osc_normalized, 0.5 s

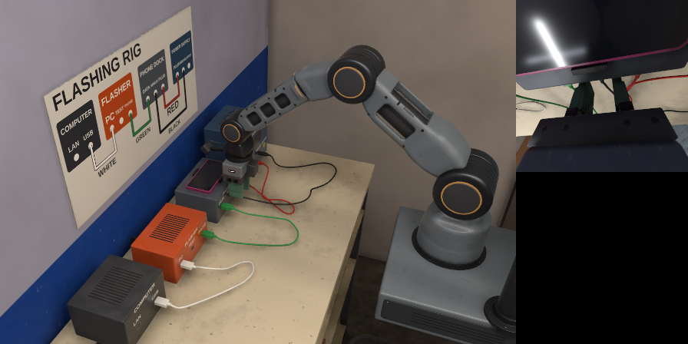R 589 -66 64, 1 0 -100, 1 -100 0, 30. Base. Camera 161 939 871, 29 -77 -57, -94 -35 0

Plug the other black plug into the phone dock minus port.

[-0.254, 0.063, 0.338, 0.000, -0.005, 0.001, -0.61, 0.000, 0.000, 0.000]
